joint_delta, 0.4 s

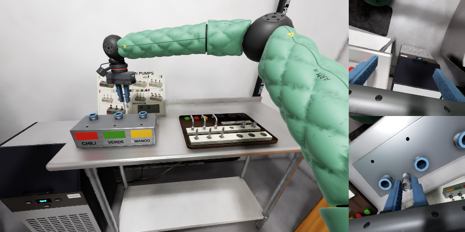R joints 119 11 -104 85 -60 85 -92, 751 157 1125, -1 0 -100, 32 95 -1, 19. L joints 18 113 6 121 122 -98 31, 485 515 1200, 0 0 -100, 0 100 0, 110. Torso joints 555. Base. Head -6 27. Camera 151 -4 1344, 88 -10 -46, -10 -99 1

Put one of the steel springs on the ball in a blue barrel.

R486409508414504500509481 L499502502500502500501500 B500500500 E501500
